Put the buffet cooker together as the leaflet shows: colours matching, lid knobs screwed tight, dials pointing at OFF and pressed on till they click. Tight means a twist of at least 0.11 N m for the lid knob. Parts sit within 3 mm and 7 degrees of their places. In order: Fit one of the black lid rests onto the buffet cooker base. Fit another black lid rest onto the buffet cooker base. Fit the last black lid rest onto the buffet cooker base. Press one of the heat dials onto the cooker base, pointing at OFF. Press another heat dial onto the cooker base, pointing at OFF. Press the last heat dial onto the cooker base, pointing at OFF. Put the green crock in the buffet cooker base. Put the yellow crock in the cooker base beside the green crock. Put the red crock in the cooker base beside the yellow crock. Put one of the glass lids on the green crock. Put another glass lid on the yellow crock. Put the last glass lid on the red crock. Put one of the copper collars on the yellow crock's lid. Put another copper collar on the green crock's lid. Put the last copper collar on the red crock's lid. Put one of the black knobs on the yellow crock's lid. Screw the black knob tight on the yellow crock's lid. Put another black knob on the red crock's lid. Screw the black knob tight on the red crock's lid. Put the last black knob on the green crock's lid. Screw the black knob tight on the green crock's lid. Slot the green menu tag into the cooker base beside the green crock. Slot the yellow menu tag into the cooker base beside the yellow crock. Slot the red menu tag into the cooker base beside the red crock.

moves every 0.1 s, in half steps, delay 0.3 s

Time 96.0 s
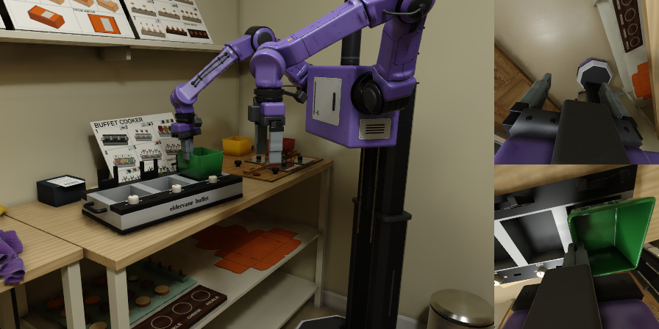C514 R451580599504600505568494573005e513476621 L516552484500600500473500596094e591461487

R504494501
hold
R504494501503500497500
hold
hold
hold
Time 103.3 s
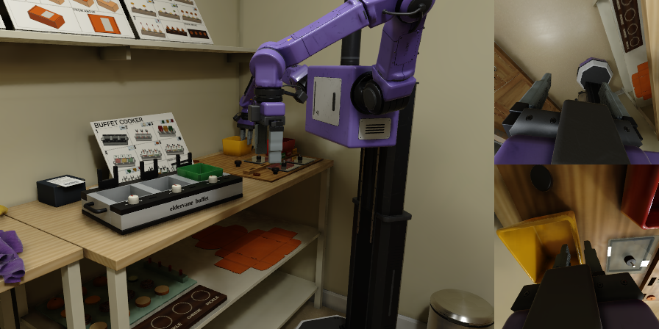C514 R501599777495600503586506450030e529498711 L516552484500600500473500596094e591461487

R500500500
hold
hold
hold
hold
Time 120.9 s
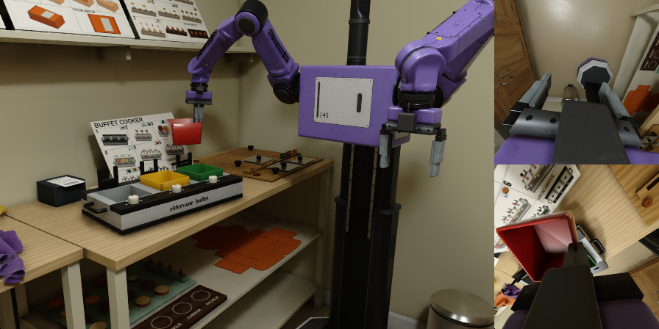C514 R450556643494600499593505537005e507462592 L589552457500600500425500567094e651460500

R431488350497476503500e508522467
R434492350497476503500e499524470
R435496349497476503500e492528472
R437502350497476503500e485532474
R438508349497476503500e478538476
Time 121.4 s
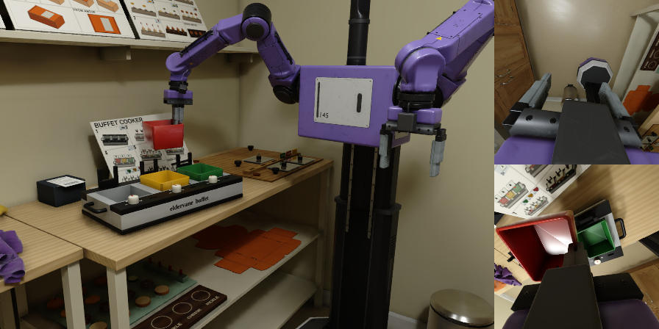C514 R436554613495600498585505553005e510466582 L589552457500600500425500567094e651460500

R441518348497476503500e471544478
R445532352497476503500e461554477
R450548359497478503500e457564476
R457574378497484503500
R466594399496490505500
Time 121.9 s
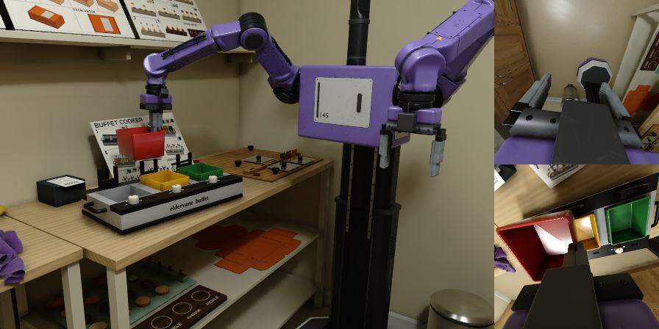C514 R423557582496600497574505567005e505475577 L589552457500600500425500567094e651460500

R477596435
R488580465
R495548488
R500520497
hold
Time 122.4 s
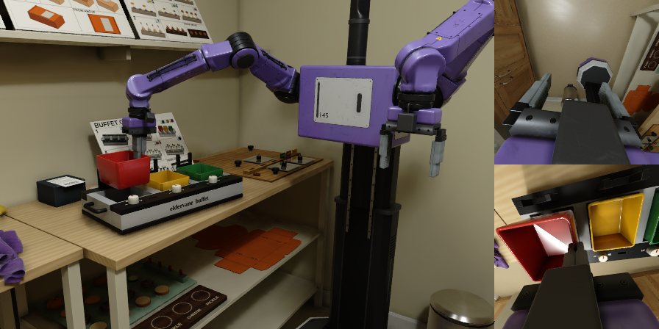C514 R417576563495600497569505572005e497490573 L589552457500600500425500567094e651460500

hold
R500494500497500500500
hold
hold
hold
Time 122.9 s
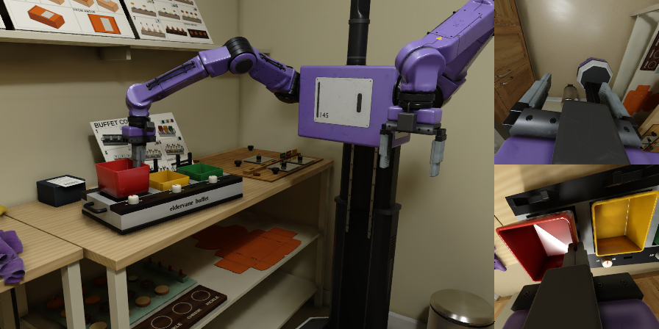C514 R417579562495600496569506572005e496491573 L589552457500600500425500567094e651460500

hold
hold
R501494498
hold
R501494498
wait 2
R501522498
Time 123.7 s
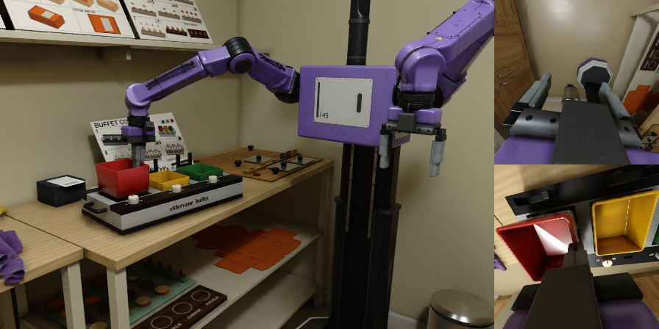C514 R416579562496600496569506572005e496491573 L589552457500600500425500567094e651460500

R500550497496498502500e490530494
R501570498
R498570499
R500560500499500502500
R500550500
R503530500
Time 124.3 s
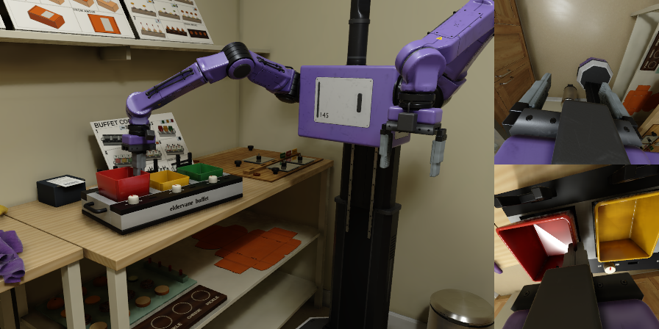C514 R416589562496600495568507573005e494497572 L589552457500600500425500567094e651460500

R502514501
hold
hold
hold
R500500500500500500514
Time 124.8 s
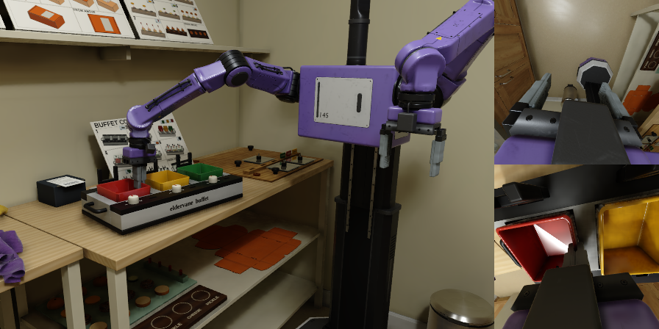C514 R416596562495600495568507573005e492501572 L589552457500600500425500567094e651460500

R500500500500500500512
hold
R500500500
hold
hold
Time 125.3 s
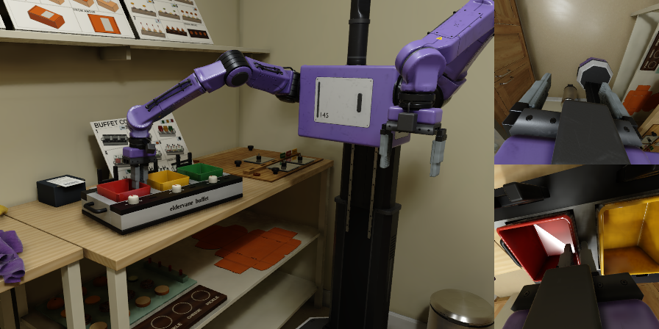C514 R416596562495600495568507573017e492501572 L589552457500600500425500567094e651460500

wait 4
R500480500
R502458504
R517440523
R538434548e538432496
R563438583e551418496
R583444609e558414500
R596452628e559412508
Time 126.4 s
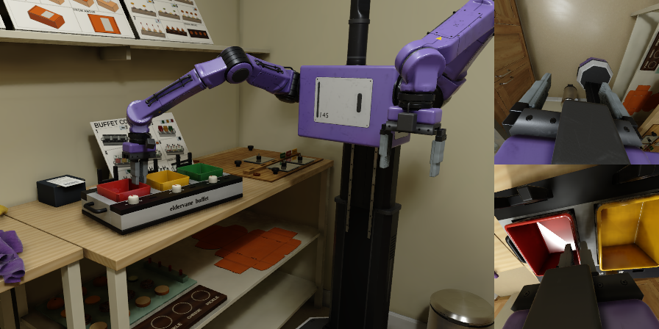C514 R417589564495600495568507573017e495494572 L589552457500600500425500567094e651460500

R602458636501498498514e554418517
R604464637e549426523
R600468632501498498513e543436527
R586472611
R569478586
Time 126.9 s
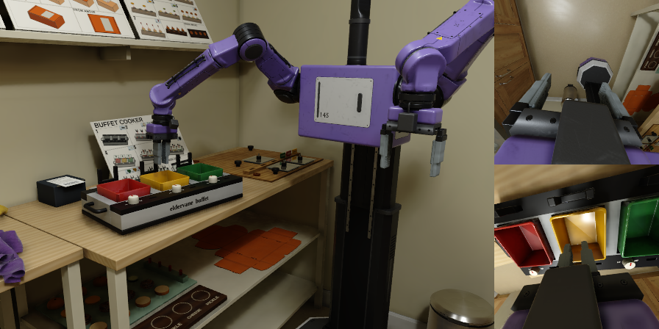C514 R435578587494600495568508573031e507476574 L589552457500600500425500567094e651460500

R542488552
hold
hold
hold
hold
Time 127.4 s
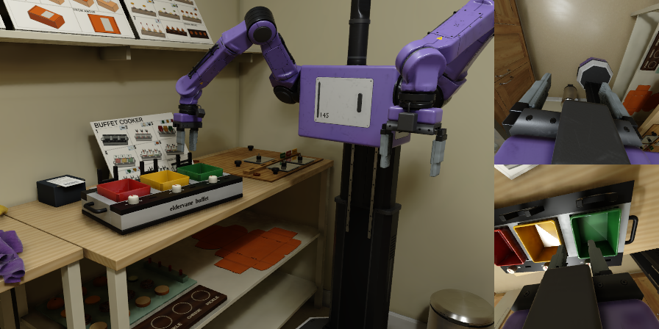C514 R450573606494600495567508574044e512468579 L589552457500600500425500567094e651460500

hold
B503500501
B511500504
R498500499 B523500508
B535500512
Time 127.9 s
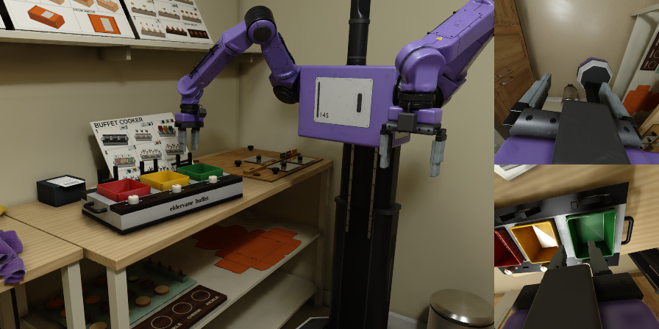C514 R450573606495600495567507574044e512468578 L589552457500600500425500567094e651460500

B546501515
B555501518
B563501520
R500500497 B567501521
B570502523
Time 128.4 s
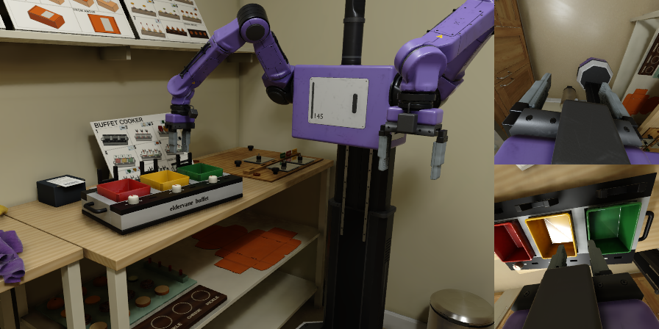C514 R439573589495600495564507576044e501468560 L584552445500600500423500564094e643460488

B570502523
L501500498 B567501521
B562501519
B555501518
B546501516
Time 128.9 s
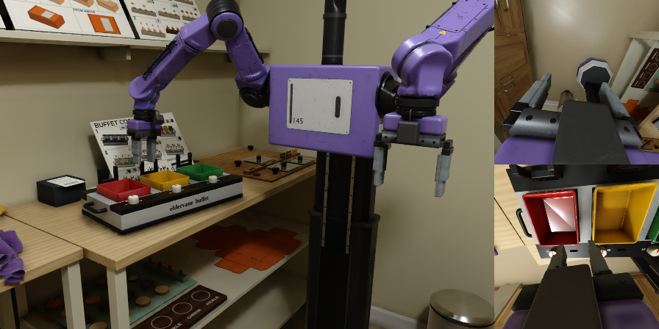C514 R418573549496600495558507581044e482468526 L574552417500600500418500557094e629460465

B535501511
B523500507
B511500502
B501500496
B496500487
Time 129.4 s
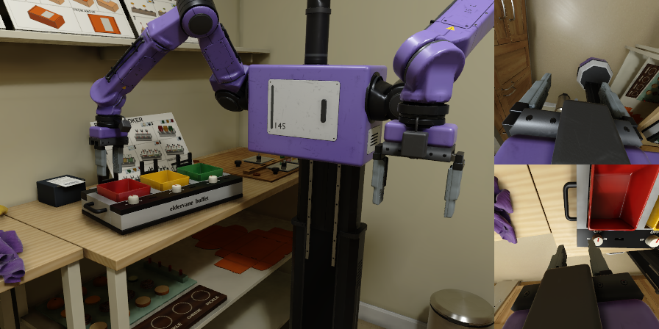C514 R405574520496600495554506584044e472468504 L568553397500600500415500553094e622460450

R502498507 B492500476
L499500502 B489501464
R497500503 L496500499 B486501454
R499500504 L496500502 B484501445
L497498503 B482501438
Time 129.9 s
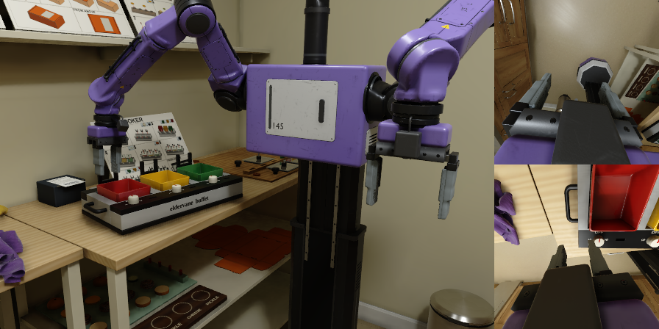C514 R406573528496600495557507582044e471468510 L563552398500600500418500557094e617460448

B480502430
R502500504500502500500 L500498503 B478502424
B477502420
L499500502 B476502418
B475502416
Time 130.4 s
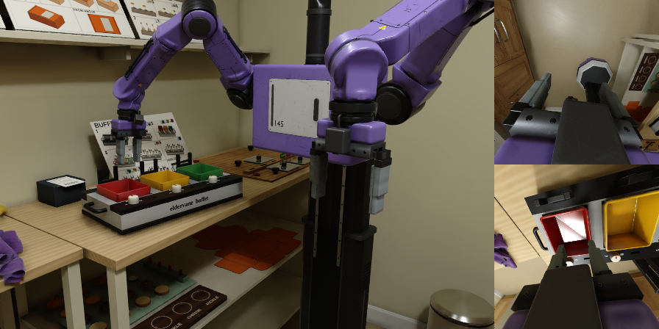C514 R413573568495600496574507567044e473468538 L537552406500600500432500573094e601460443

B475502416
B476502417
B477502420
B479502425
B480502431
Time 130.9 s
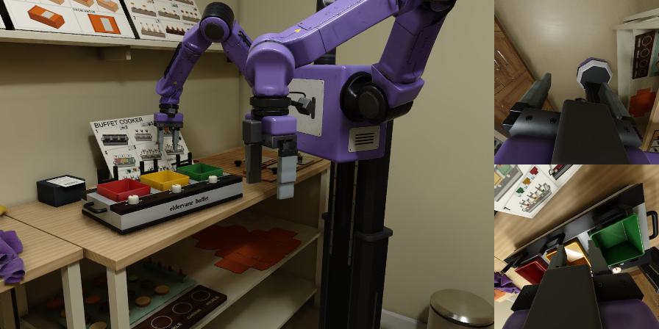C514 R437573618494600497591507542044e485468571 L508552426500600500456500590094e580460442

R500498497 B482502438
L501500498 B485501447
R500498497 B488501457
L501500496 B490501466
B493501475
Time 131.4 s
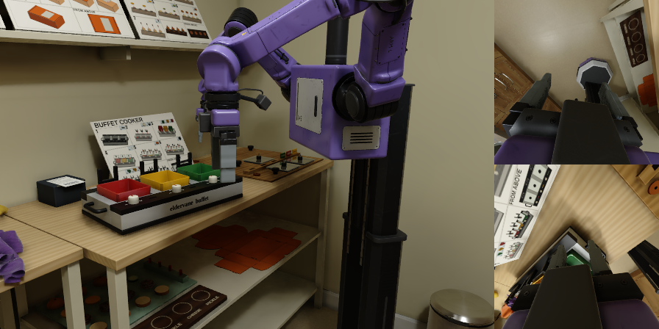C514 R468573652493600499598507518044e502468594 L489552449500600500480500598094e563460447

R497500497 B497501487
R497500497500498500500 L500500497
L500502497
hold
hold
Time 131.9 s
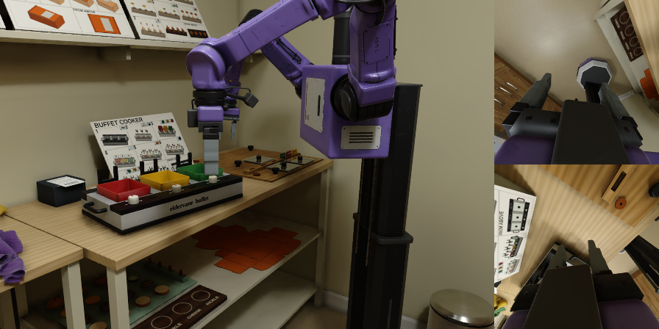C514 R481573662493600499599507509044e508468600 L484552458500600500489500599094e559460449

hold
R517504517 B500500500
R535510533
R564520561500500497500
R588526579e487502573
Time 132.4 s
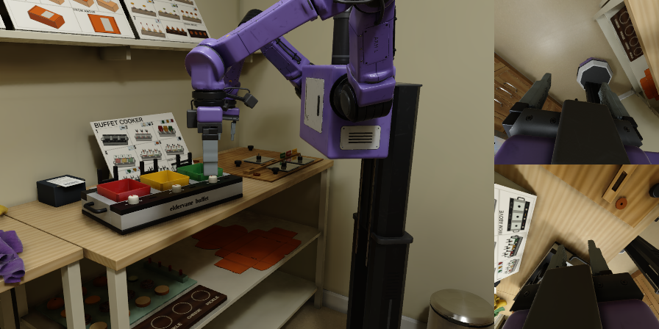C514 R480573662493600499599507510044e508468600 L484552458500600500489500599094e559460448

R607532593501500496500e487508589
R618534596501500496500e490510597
R622534595501498496500e496512605
R624534592501498496500e502516610
R627534589501498496500e510520611
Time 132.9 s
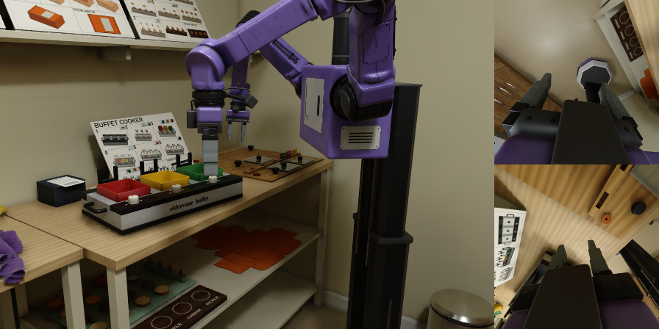C514 R496578676494600499599506510044e506468616 L484552458500600500489500599094e559460448

R630536586502500494500e515524611
R632540580e522530612
R630546576502500494500
R624554568
R612562560
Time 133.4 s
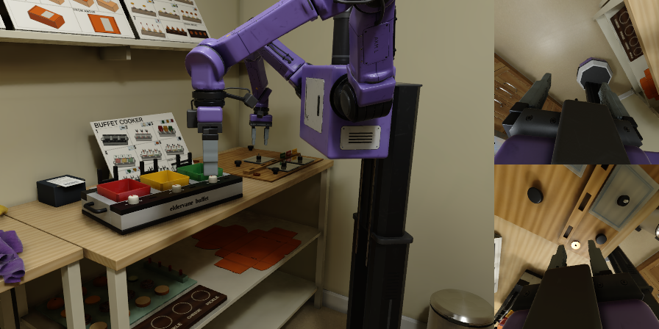C514 R522585694497600499599503511044e508472639 L484552458500600500489500599094e559460448

R579564540
R547562522501500498500
R518542507
hold
hold
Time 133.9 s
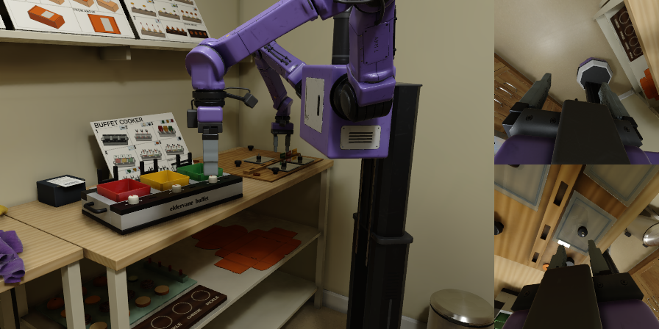C514 R544597707499600499599501511044e516481660 L484552458500600500489500599094e559460448

hold
hold
hold
R500524503
R500544503501502498500e501528520
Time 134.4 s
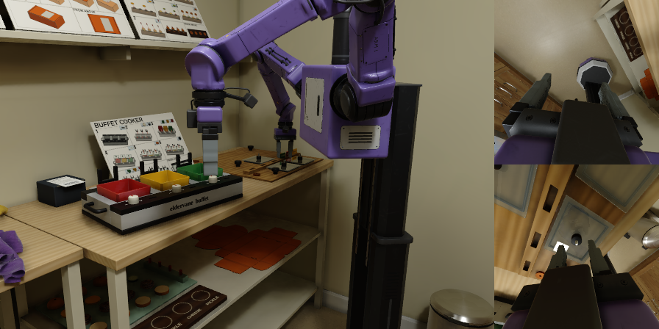C514 R546601707500600500599500511044e517482661 L484552458500600500489500599094e559460448

R500558503e503538527
R499554502
R500536500
hold
hold
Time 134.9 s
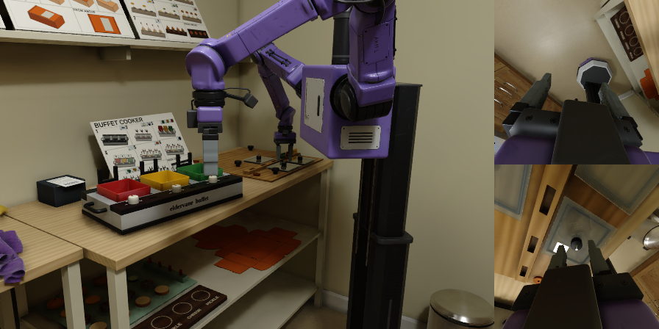C514 R546608707500600500599500510044e517487665 L484552458500600500489500599094e559460448

hold
hold
R500500500500500500460
R499500502500500500460
R500500500500500500475
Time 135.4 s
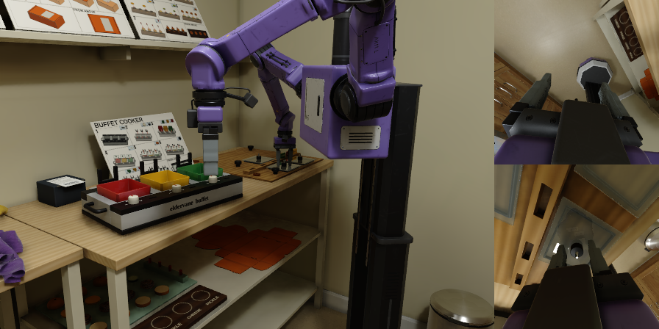C514 R545611707500600500599500510044e518488666 L484552458500600500489500599094e559460448

hold
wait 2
R494478498
R481456494500498500500
R449434482500486500500
R415424466500474500500
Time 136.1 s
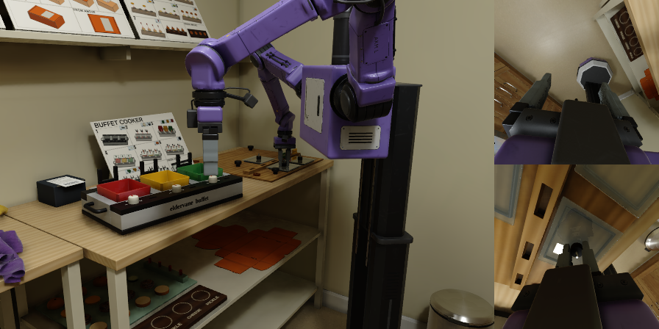C514 R545611707500600500599500510023e518488666 L484552458500600500489500599094e559460448

R388426449500462500500e450448399
R375434437500458500500
R370448427497454500500
R369456422497454500500
R372460413499452502500e475472388
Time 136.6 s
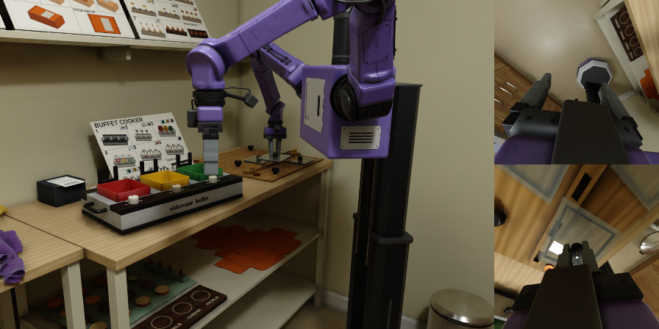C514 R528597700500600501596500528023e510478649 L484552458500600500489500599094e559460448

R375460406500452500500
R382462398500452500500
R386462393500452500500
R390464389499452502500e506482395
R397464384499452502500e514486395
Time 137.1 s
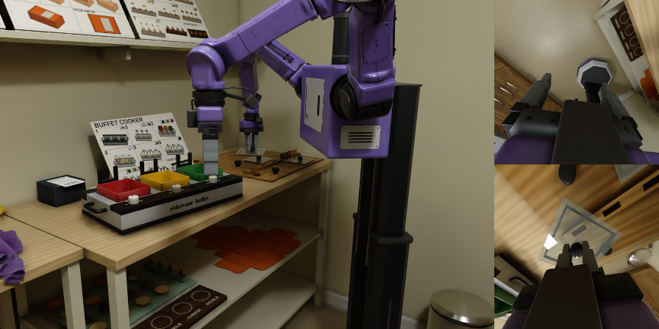C514 R502588683500600501581499559023e504471625 L484552458500600500489500599094e559460448

R402464381499452502500e519488398
R410464375497452500500e527490404
R415462369498452499500e537480424
R421462365498452499500e548466454
R426462362499452502500e553456482
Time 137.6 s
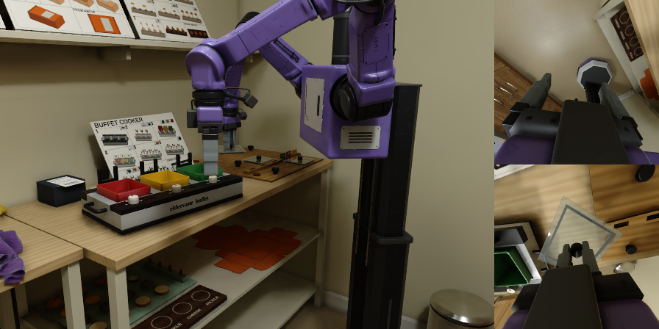C514 R480581659500600501556499583023e507468603 L484552458500600500489500599094e559460448

R433464360499452502500e552458495
R440468356499452502500e543464503
R448480355499454502500e528478501
R456510367499462502500e505496504
R469542389497472500500e480516501
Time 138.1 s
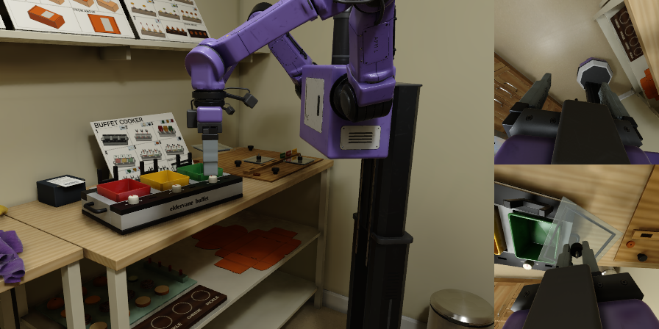C514 R466574630500600501525499597023e517461596 L484552458500600500489500599094e559460448

R481564428
R490568462
R496548486
R500524497
R500506500
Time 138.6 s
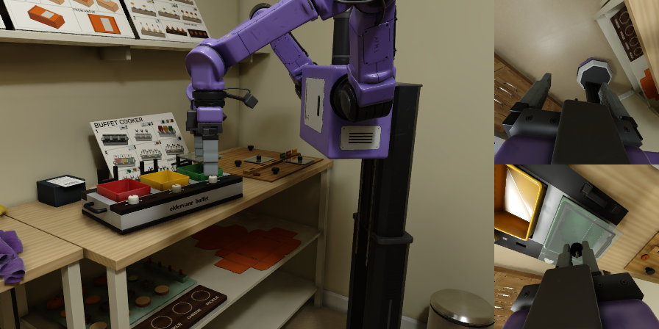C514 R460581609501600501506499600023e514464595 L484552458500600500489500599094e559460448

hold
hold
hold
R500500500
R502506501
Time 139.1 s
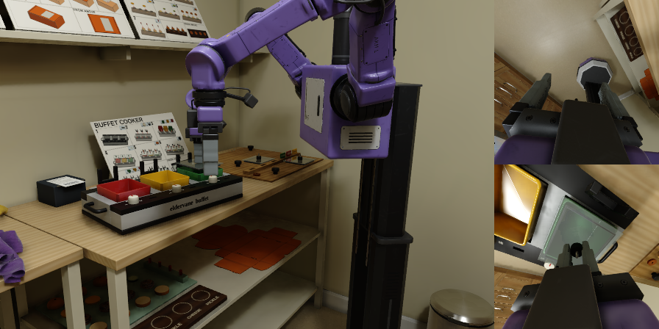C514 R459585609500600500506500600023e512465596 L484552458500600500489500599094e559460448

R503510500500500503500
R503512500
R503512500
R502512501
R502514501
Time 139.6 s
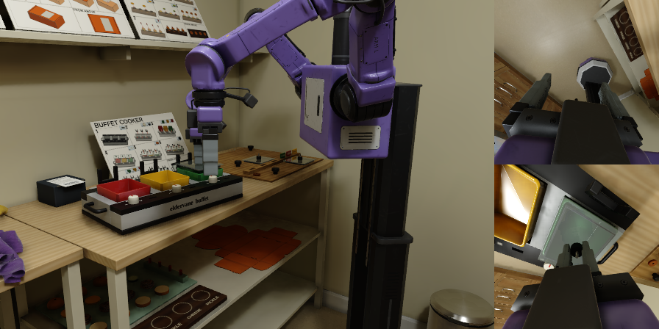C514 R460586609499600500506500600023e511466596 L484552458500600500489500599094e559460448

R502514501
R500512500
R500508500
R500498500
hold
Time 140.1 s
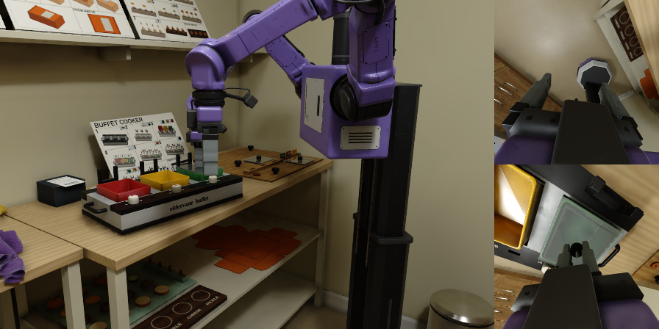C514 R460589609499600500506500600023e510467596 L484552458500600500489500599094e559460448

hold
hold
hold
hold
R501500498500500500515
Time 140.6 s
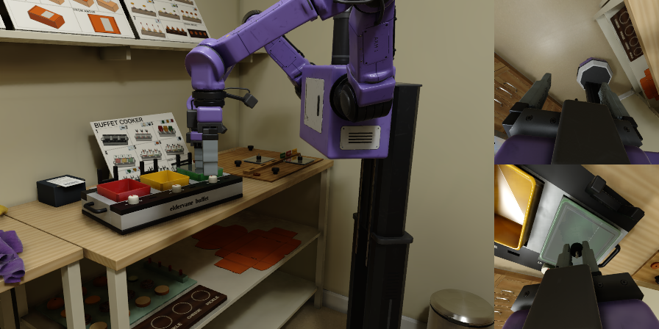C514 R460589609499600500506500600023e510467596 L484552458500600500489500599094e559460448

hold
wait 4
R500480500
R500460503
R504442511
R512438523
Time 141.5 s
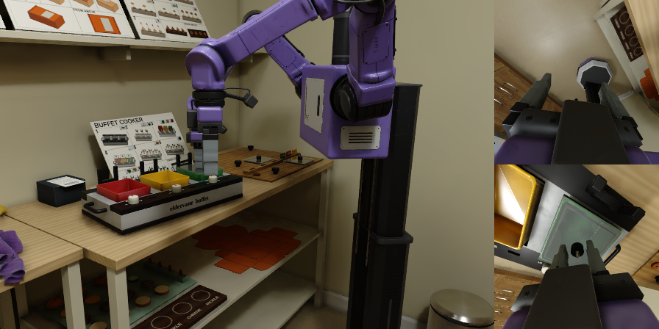C514 R460589609499600500506500600038e510467596 L484552458500600500489500599094e559460448

R527446560
R540460598500500500504
R553480628
R559494643
R562504646e509488582
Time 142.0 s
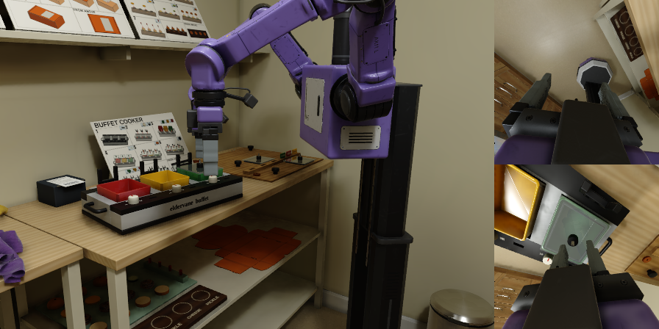C514 R462578614499600500506500600038e517460600 L484552458500600500489500599094e559460448

R562508646
R562512646501500498500
R562514646
R562518649
R561520650501502498504
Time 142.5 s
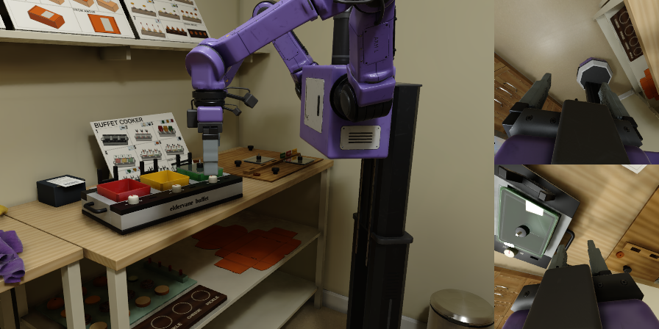C514 R474577644499600500506500600042e520456619 L484552458500600500489500599094e559460448

R561522650
R560522647
R560522647
R562522649
R562524649
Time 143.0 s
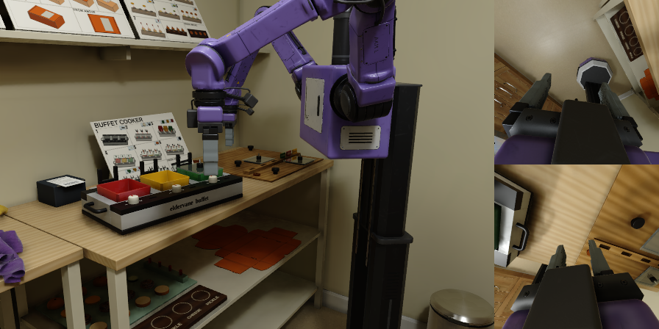C514 R487581674499600499506501600046e523460639 L484552458500600500489500599094e559460448

R562526649503500500503e520550584
R562526649
R560528647
R560530647
R559536646503502500503
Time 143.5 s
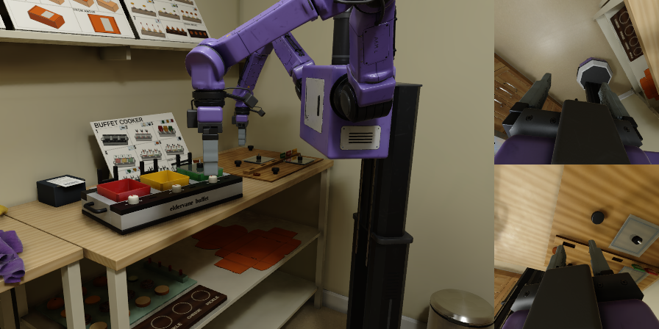C514 R499586704499600499507501600046e528469658 L484552458500600500489500599094e559460448

R555542638503502500497
R550548623
R536554587
R521552552
R507536522
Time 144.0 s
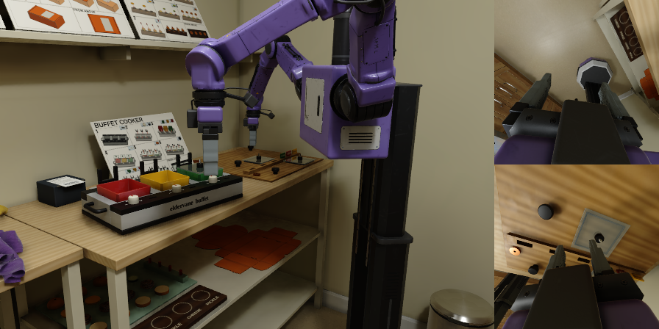C514 R512593733500600499507501600044e535486675 L484552458500600500489500599094e559460448

R502518510
R500504503
hold
hold
R504522501
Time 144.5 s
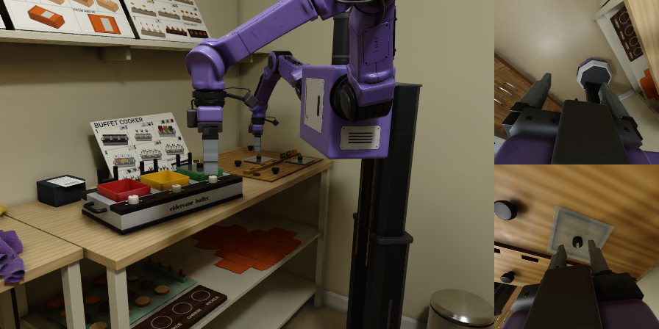C514 R515601742500600500507500600044e536495679 L484552458500600500489500599094e559460448

R510544501
R510558501
R507554501500502500500
R503536503
hold
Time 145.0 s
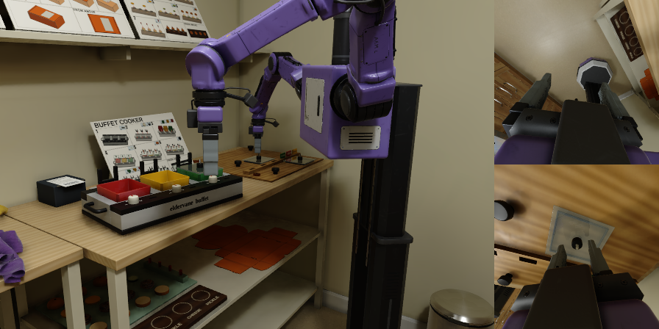C514 R516605743500600500507500600044e537499680 L484552458500600500489500599094e559460448

R500504500
hold
R500500497500500500460
R500500500500500500460
R500500500500500500460
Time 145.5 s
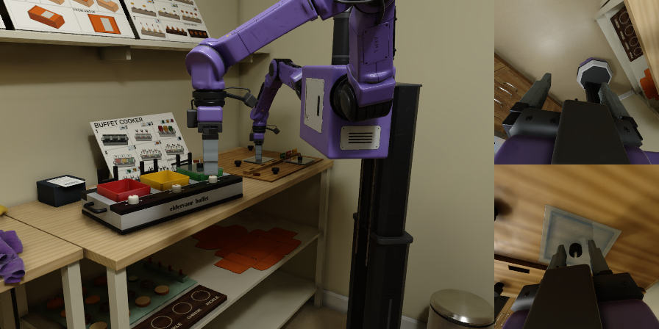C514 R517611743500600500508500600044e538502682 L484552458500600500489500599094e559460448

R502500501500500500490
R502500501500500500490
R500500500500500500490
R500500500
hold
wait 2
